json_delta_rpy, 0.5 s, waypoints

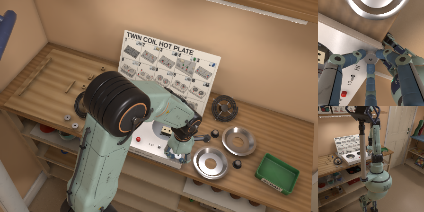R 315 -160 76, 1 -1 -100, -100 6 -1, 24, tips 0 -20 148, 16 10 147, -18 10 148. Base. Camera -177 -218 1030, 57 17 -80, 35 -94 5

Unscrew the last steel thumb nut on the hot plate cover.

{"arm": {"position": {"x": -0.4, "y": -0.6, "z": -1.1}, "rotation": {"roll": -0.2, "pitch": 0.3, "yaw": 66.1}, "grip": 0.05, "thumb": {"thumb_x": 0.0, "thumb_y": 12.8, "thumb_z": -9.1}, "index": {"index_x": -16.4, "index_y": -10.4, "index_z": -12.1}, "middle": {"middle_x": 19.8, "middle_y": -10.2, "middle_z": -13.0}}}
